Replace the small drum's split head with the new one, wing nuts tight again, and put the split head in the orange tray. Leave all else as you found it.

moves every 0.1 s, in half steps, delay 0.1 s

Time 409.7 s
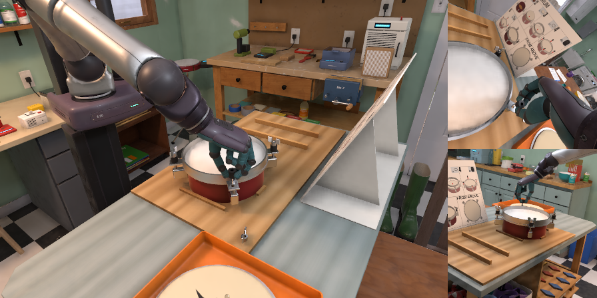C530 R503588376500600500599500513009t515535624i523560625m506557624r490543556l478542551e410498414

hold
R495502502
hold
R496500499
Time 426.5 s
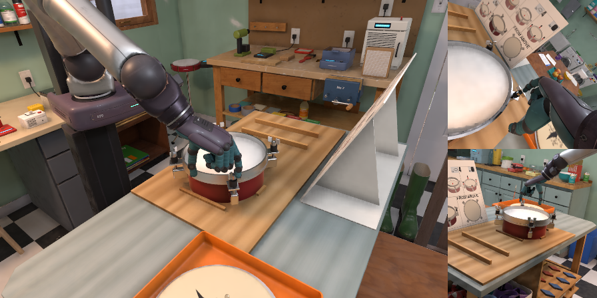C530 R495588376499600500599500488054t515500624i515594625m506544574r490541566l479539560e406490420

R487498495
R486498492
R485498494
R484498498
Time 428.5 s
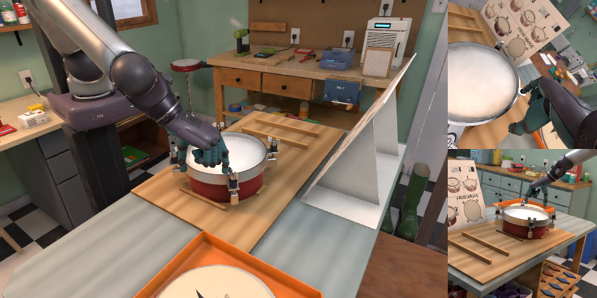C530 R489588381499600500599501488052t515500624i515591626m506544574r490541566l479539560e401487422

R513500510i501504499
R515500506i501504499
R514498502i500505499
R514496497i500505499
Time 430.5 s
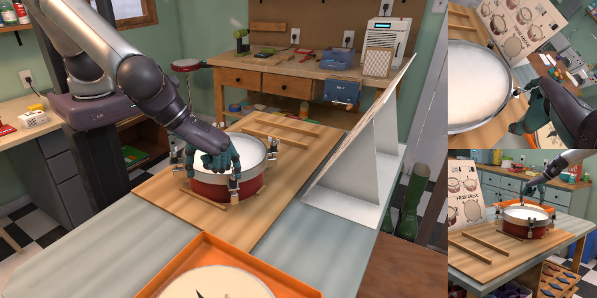C530 R493588375500600500599500489056t515500624i514599624m506544574r490541566l479539560e404490419

R480500496i500494501
R480498501i501493501
R481498503
R484498509i501494501
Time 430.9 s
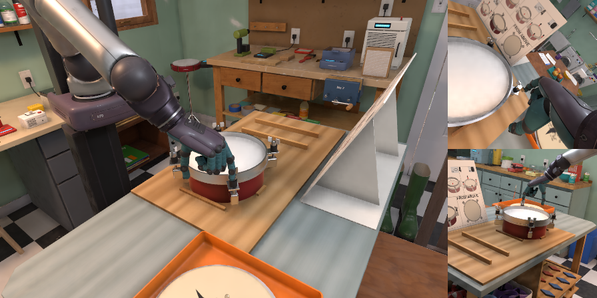C530 R491588374500600500599500488055t515500624i514596625m506544574r490541566l479539560e403490419

R487500512i501494501
R490500515
R491500516
R493498517i502497501
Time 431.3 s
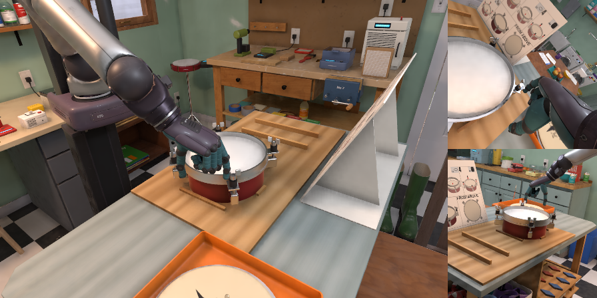C530 R489588376499600500599501488053t515500624i514593625m506544574r490541566l479539560e401489420

R495498517
R497498518
R500498517i502499500
R502498516
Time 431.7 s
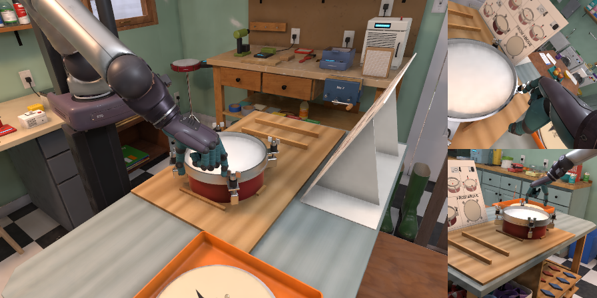C530 R488588378500600500599500488053t515500624i515591626m506544574r490541566l479539560e400488421

R507500516
R507500516i501501500
R509498515i501502500
R510498513i501503500
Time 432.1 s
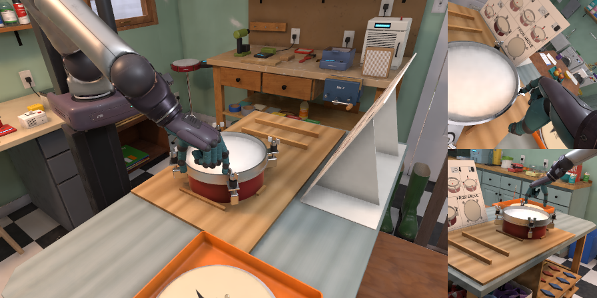C530 R489588380499600500599501488052t515500624i515591626m506544574r490541566l479539560e401487422

R513496510i501504500
R515498506
R516498502i501505500
R515498500
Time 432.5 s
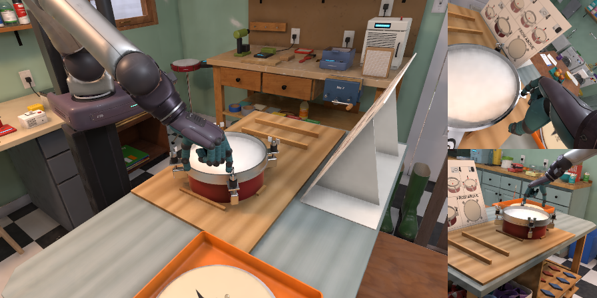C530 R491588382499600500599501488053t515500624i515592626m506544574r490541566l479539560e402487423

R514498497i501505499
R513498494i501507498
R512498492i500508498
R511498489i500510498
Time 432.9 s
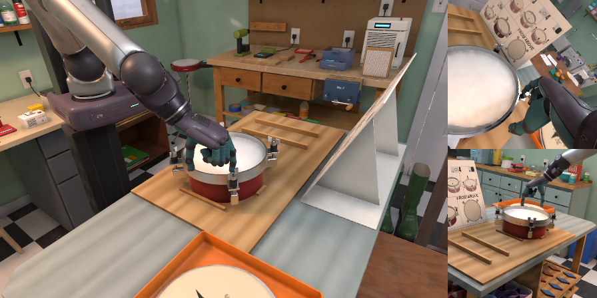C530 R493588381499600500599501488052t515500624i516590626m506544574r490541566l479539560e404488422

R508498486i499509498
R504498484i498508499
R500498483
R499498482i498503499
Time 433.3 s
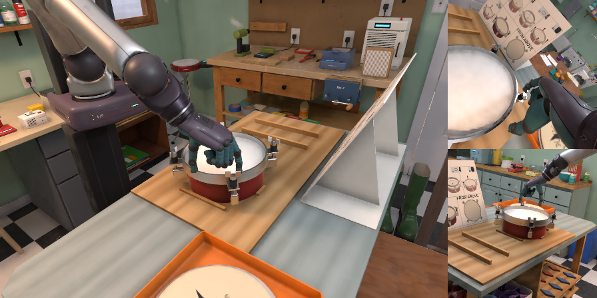C530 R495588380499600500599501489056t515500624i517598625m506544574r490541566l479539560e405489421

R497498481i497501499
R495498481i497499499
R490498481i497499500
R487500484i498497500
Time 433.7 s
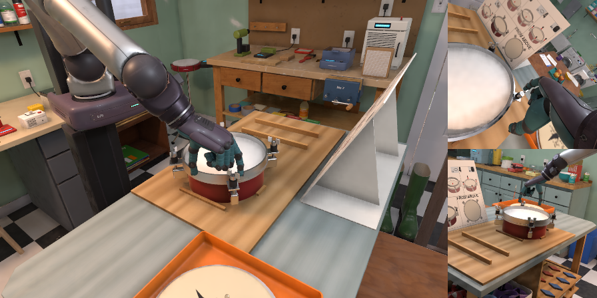C530 R495588377499600500599501489057t515500624i515599624m506544574r490541566l479539560e406490420

R486500486
R485500490i498495501
R482500491i498495501
R483500493i499494501
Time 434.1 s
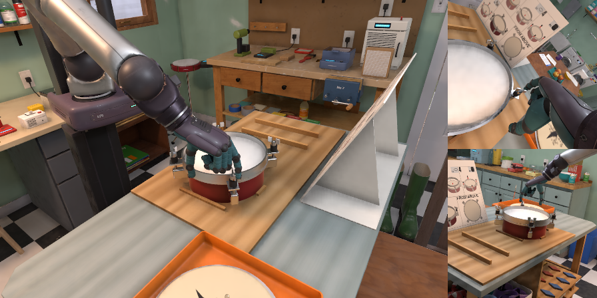C530 R494588375500600500599500489056t515500624i514598624m506544574r490541566l479539560e405490419

hold
R491498496i500494501
Ri500494501
Ri500494501
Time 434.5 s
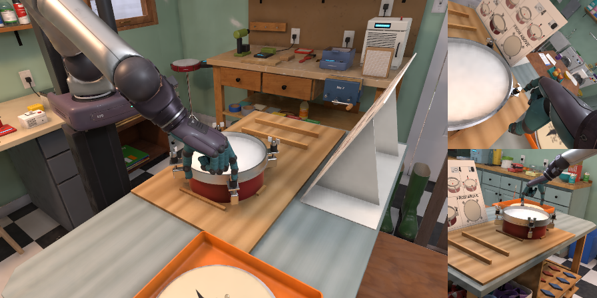C530 R492588375500600500599500488055t515500624i514596625m506544574r490541566l479539560e404490419

Ri501494501
R496500500
hold
hold
